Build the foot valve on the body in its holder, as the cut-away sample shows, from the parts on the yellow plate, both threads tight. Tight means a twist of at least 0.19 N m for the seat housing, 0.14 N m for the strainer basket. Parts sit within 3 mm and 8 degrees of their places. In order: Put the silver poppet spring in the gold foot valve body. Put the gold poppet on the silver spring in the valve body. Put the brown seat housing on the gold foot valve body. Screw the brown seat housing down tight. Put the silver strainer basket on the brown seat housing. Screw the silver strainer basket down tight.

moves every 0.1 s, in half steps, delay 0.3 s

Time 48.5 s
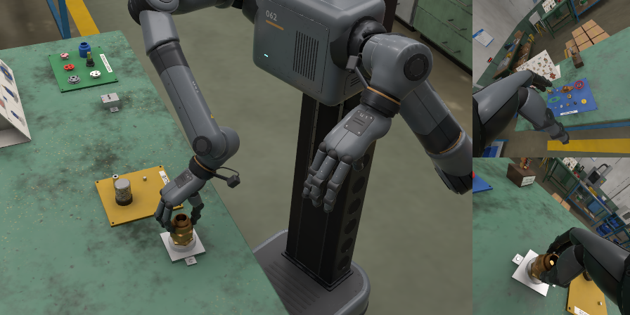C539 R473755510500600499408499461038t518518624i526572625m506572624r486543557e462642569 L545667450500600500574500568096t517513622i529394623m506393625r482393621e615689487

R498504504502516499500e507508493
R498504504502534499500e483532500
R496504505500554500500
R496504505500578500500
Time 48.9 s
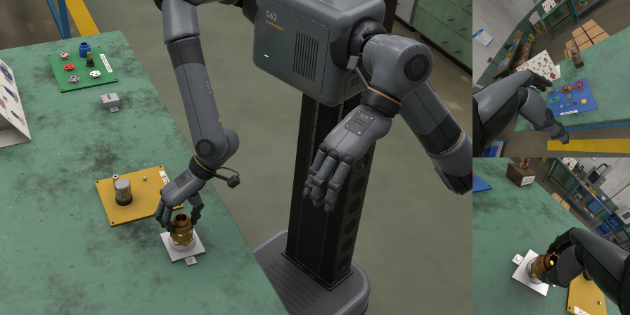C539 R473755510500600499407499463038t517518624i526571625m506572625r486543557e471636565 L546667449500600500573500568096t517513622i529394623m506393625r482393621e615689487

R500504503502598499500e499566486
R500506503502610499500
R499506506500612500500
R499504506499612498500
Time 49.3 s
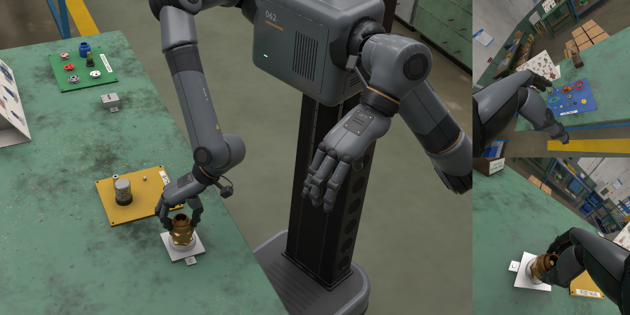C539 R473755510499600499402499518038t517518624i526571624m506572625r486543557e470646563 L546666450500600500573500568096t517513622i529394623m506393625r482393621e615689487

R501504504499612498500
R501504502499612498500
R501504502499612498500
R501504502499612498500
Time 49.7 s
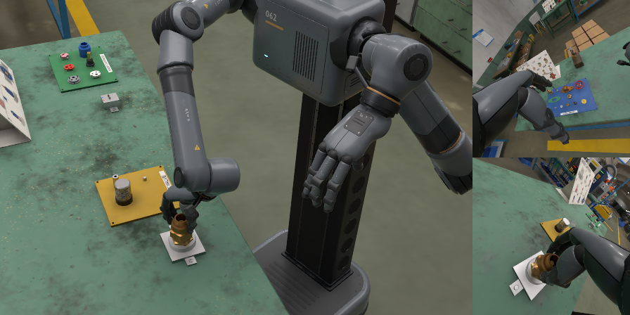C539 R472755511499600499438500579038t517517624i526571624m506572625r486543557e471661561 L545667450500600500574500568096t517513622i529394623m506393625r482393621e615689487

R501504502500612500500
R500504500500612500500
R500504500499612498500
R500504500499612498500
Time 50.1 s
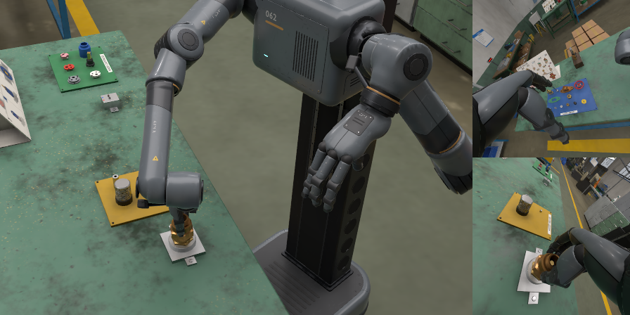C539 R473755511499600500515500599038t516517624i526571624m506573625r486543557e470673564 L545666450500600500574500568096t517513622i529394623m506393625r482393621e615689487

R499506498499612498500
R497504500498612501500
R497504500498614501500
R496504498499614498500e431486596
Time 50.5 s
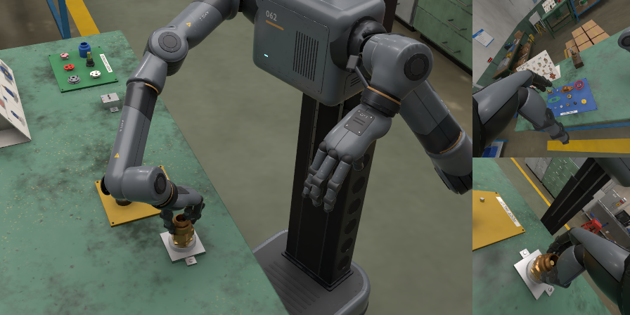C539 R473755511500600501582500557038t516518624i526571624m506573625r486543557e456675575 L545666450500600500574500568096t517513622i529394623m506393625r482393621e615689487

R496506498499612498500
R496506498500612500500
R494506499500612500500
R494504499500608500500e482424523
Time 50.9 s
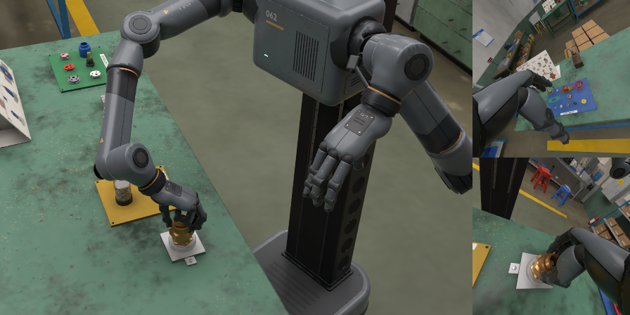C539 R474755511500600501598500478038t517518624i526572624m506573625r486543557e442672594 L545666450500600500574500568096t517513622i529394623m506393625r482393621e615689487

R497506500500598500500
R500506500499590498500
R498504501499576498500 L498500497
R497504502502564499500e583394406
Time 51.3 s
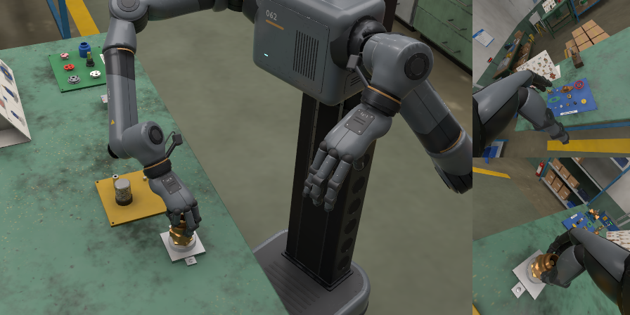C539 R474755511500600500553500415038t517518624i526572624m506573625r486543557e438657599 L545666450500600500573500568096t517513622i529394623m506393625r482393621e615689486

R497504502503560500500e582428419 L502500499
R497502502501564502500e567456439
R497504502501574502500e563470450
R495504504501580502500
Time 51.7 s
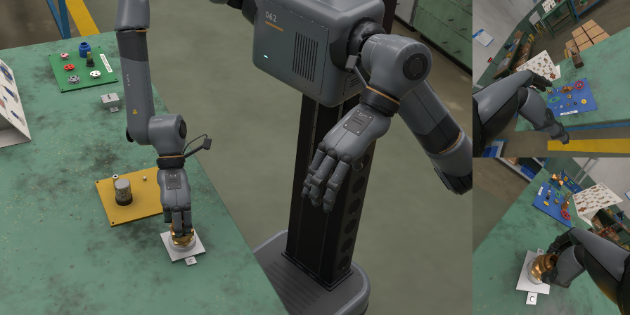C539 R474755510502600500502500400038t516518624i526571624m506573625r486543557e453634581 L545666449500600500573500568096t517513622i529394623m506393625r482393621e615689487

R495504504501586502500e579482446
R496504501501592502500e552502460
R496504501501600502500e505536479
R497504502501606502500t505527494e467572495
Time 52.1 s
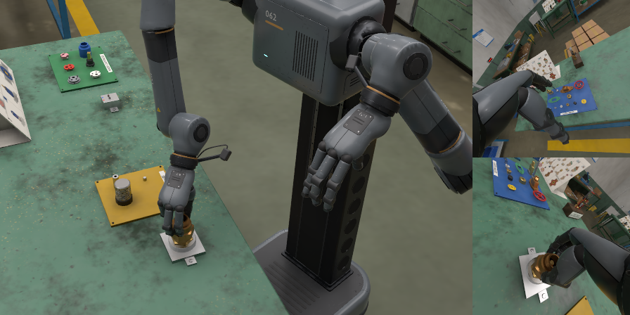C539 R473755510501600499451500413038t516518624i526572624m506573625r486543557e467629570 L545666450500600500574500568096t517513622i529394623m506393625r482393621e615689487

R498504504503602500500e454596501
R498504504503586500500
R500504503502564499500
R500504503500540500500
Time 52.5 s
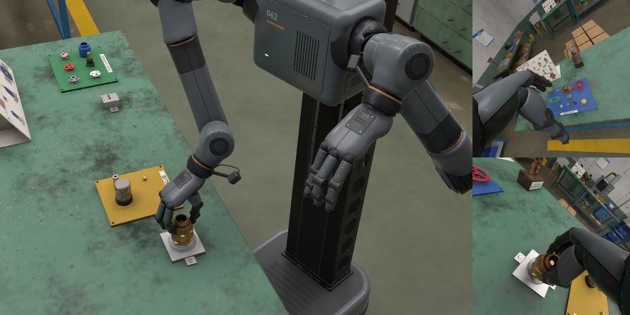C539 R473755510500600498405499469038t516517624i526571624m506572625r486543557e463641568 L545666450500600500574500568096t517513622i529394623m506393625r482393621e615689487

R500504503500522500500
R500504503502510499500
hold
hold
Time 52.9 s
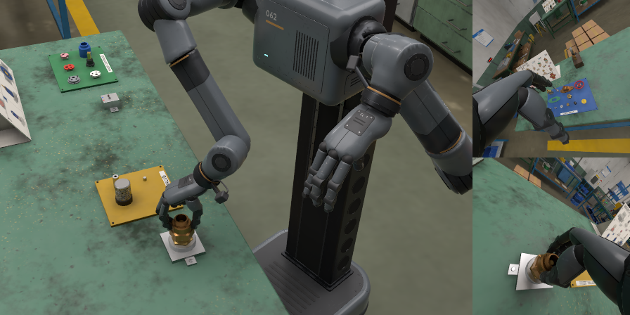C539 R473755511499600499400499509038t517517624i526571624m506572625r486543557e464647567 L546666450500600500574500568096t517513622i529394623m506393625r482393621e615689487

R500504503500498500500t502524495i499490498m500491498
R498504501500496500500t501510499i500496499m500496499
R498502501500492500500t500499500i500501500m500501500
R498502501499484498500t500499500
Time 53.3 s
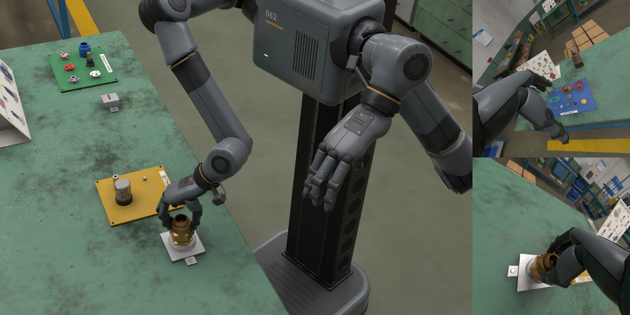C539 R473755511499600500401500512038t518517624i526571624m506572625r486543557e464648567 L545666450500600500574500568096t517513622i529394623m506393625r482393621e615689487

R500500500499468498500t500499500i500502500m500502500
R500498500500450500500t499499500i500502500m500502500
R500498500500424500500t499497500i500505500m500505500e461488535
R501500502500402500500t499492499i501510500m500511499r500499504e436496561
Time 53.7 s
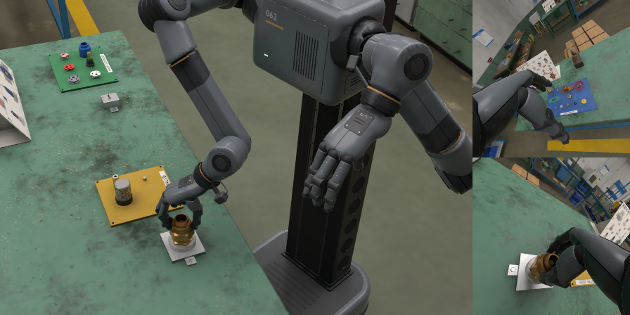C539 R473756510500600499400500498043t518514624i526573624m506573625r486543557e462646568 L545666449500600500574500568096t517513622i529394623m506393625r482393621e615689487

R501500504500390500500t499494499r500497506e433500571
R500500503499388498500t499497500m500506500r500498507
R500500500499388498500r500499505e460482558
R503500500499390498500t500501500i500501500r500500504
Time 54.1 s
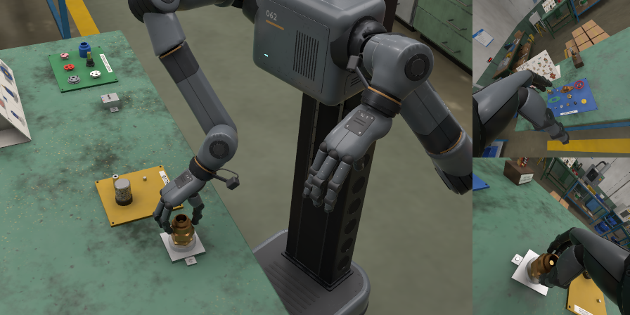C539 R473755510500600500416499445055t517509624i527581625m506581624r487542559e452644578 L545666450500600500574500568096t517513622i529394623m506393625r482393621e615689487

R503498500500390497500t500501500
R498500501500388497500
R495500504499388498500r500500501
R495502504500390500500
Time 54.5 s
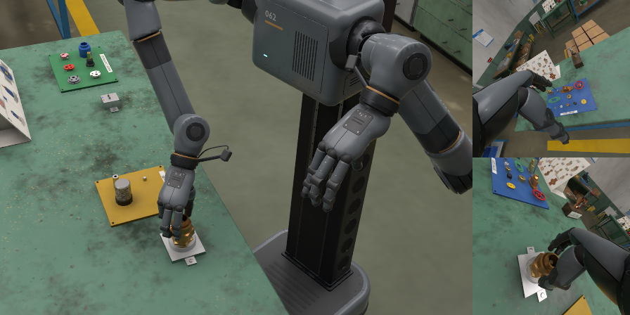C539 R474755510500600500483500401060t517508624i527584624m506585625r487540566e444643590 L545666450500600500574500568096t517513622i529394623m506393625r482393621e615689487

R496500501502390499500
R499498498500390497500
R500498497500390497500
R500500497502390499500
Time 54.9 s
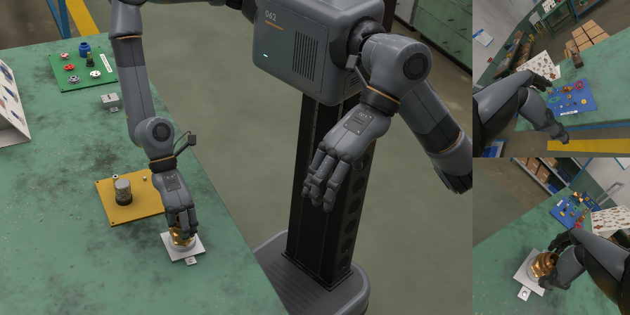C539 R473756511499600500561501420059t517509624i527584625m506585625r487540567e441653594 L545666450500600500574500568096t517513622i529394623m506393625r482393621e615689487

R500500500500390500500
R502498499500390500500
R502496499502388499500
R502496496502388499500
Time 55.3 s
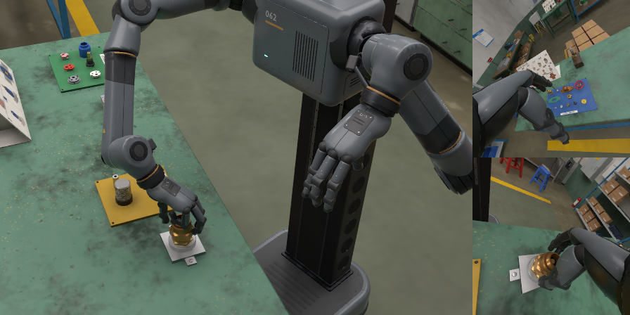C539 R473756512500600500599500490059t517509624i527584625m506585625r487540567e448661581 L545666450500600500574500568096t517513622i529394623m506393625r482393621e615689487

R502498496501390502500
R503498498501390502500e572520453
R502498499501390502500
R502498499500390500500e541484475
